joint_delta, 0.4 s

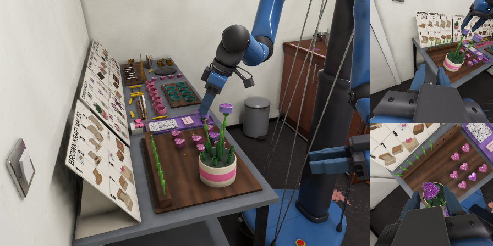R joints -42 39 77 -25 -109 71, 566 105 286, 32 -24 -92, -61 -79 -1, 57. L joints 60 12 90 73 -105 -82, 451 450 257, 70 -63 -34, -67 -74 0, 30. Torso joints 832. Base. Camera 899 829 660, -30 -83 -48, -93 37 -6

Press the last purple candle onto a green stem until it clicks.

R495507510496481496500 B500500500
